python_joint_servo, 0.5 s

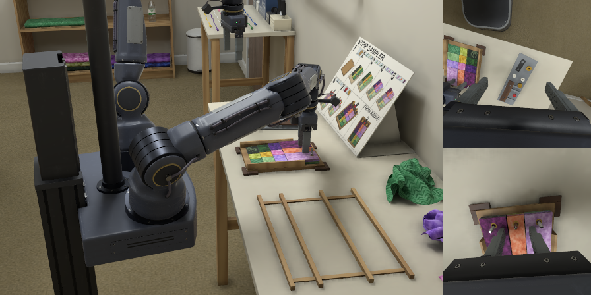R joints -9 73 46 60 -62 81 -113, 556 66 892, 0 0 -100, -20 -98 0, 45. L joints -11 8 -18 84 -17 86 -6, 421 340 1127, 0 0 -100, 0 100 0, 110. Torso joints 507. Base. Camera -131 -1337 1629, 26 86 -43, 95 -30 -1
right.servo_j([-0.149, 1.277, 0.804, 1.043, -1.086, 1.409, -1.969])
right.gripper.move(0.045)
left.servo_j([-0.186, 0.147, -0.310, 1.466, -0.303, 1.495, -0.103])
left.gripper.move(0.110)
torso.move(0.507)
base.move(0.000, 0.000, 0.000)

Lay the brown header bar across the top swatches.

right.servo_j([-0.158, 1.259, 0.810, 1.036, -1.073, 1.431, -1.974])
right.gripper.move(0.037)
left.servo_j([-0.178, 0.173, -0.310, 1.468, -0.295, 1.469, -0.115])
left.gripper.move(0.070)
